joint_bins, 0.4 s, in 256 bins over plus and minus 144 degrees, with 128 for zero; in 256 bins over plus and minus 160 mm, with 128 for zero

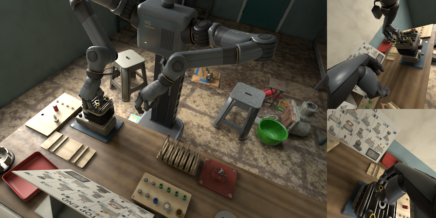R joints 118 52 -120 115 82 -52 95, 569 -74 198, -21 2 -98, 96 -16 -21, 22, tips 16 27 123, 25 65 125, 6 66 125, -13 40 65. L joints 76 90 -76 138 72 -47 40, 505 144 243, 0 0 -100, -83 57 0, 47, tips 17 -15 124, 26 -78 125, 6 -78 125, -13 -40 66. Torso joints 686. Base. Camera 1014 400 832, -65 -24 -72, -43 90 9

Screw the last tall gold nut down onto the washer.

123 133 133 125 140 139 77 57 128 128 128 128 128 128 128 128 128 128 128 128 128 128 128 128 128 128 128 126 128 128 128 128 128 128 128 128 128 128 128 128 128 128 128 128
